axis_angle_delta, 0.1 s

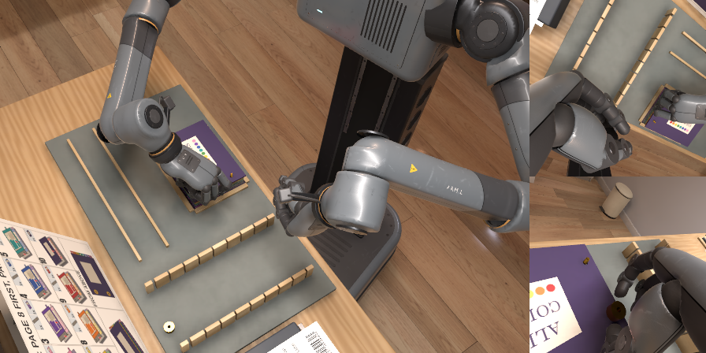R 430 -106 47, 0 2 -100, -29 96 2, 18, tips 17 22 108, 26 70 109, 6 44 75, -13 40 66. L 432 85 257, -50 -79 -36, -34 -20 92, 5, tips 17 -36 124, 24 -58 124, 6 -58 124, -14 -58 121. Camera 903 357 1091, -47 -31 -83, -63 77 6

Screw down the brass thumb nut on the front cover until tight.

right position: 0.0 0.1 0.0; rotation: 0.00 0.00 1.00 9.0; gripper: 1.9; thumb: 0.0 -0.1 0.0; index: 0.0 0.0 0.0; middle: 0.0 0.0 0.0; ring: 0.0 0.0 0.0
left position: 0.0 0.0 0.0; thumb: 0.1 -0.1 0.0; index: 0.0 0.1 0.0; middle: 0.0 0.0 0.0; ring: 0.0 0.0 0.0
